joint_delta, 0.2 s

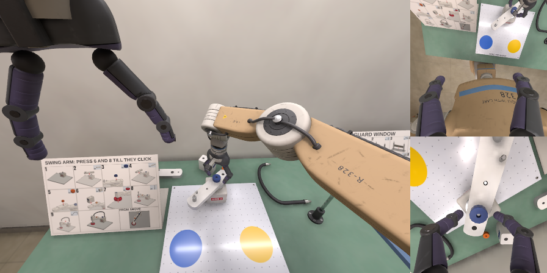R joints 95 -6 -132 38 -64 35 96, 514 -162 141, 0 1 -100, 72 70 0, 57, tips 0 -37 146, 0 37 146. L joints 171 -7 -126 80 -61 86 -96, 277 65 545, 0 0 -100, 0 -100 0, 126, tips 0 75 146, 0 -74 147. Torso joints 573. Base. Camera 104 -20 659, 79 -18 -58, -22 -98 0

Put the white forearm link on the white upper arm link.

R533512519527473500495500t500500500i500500500
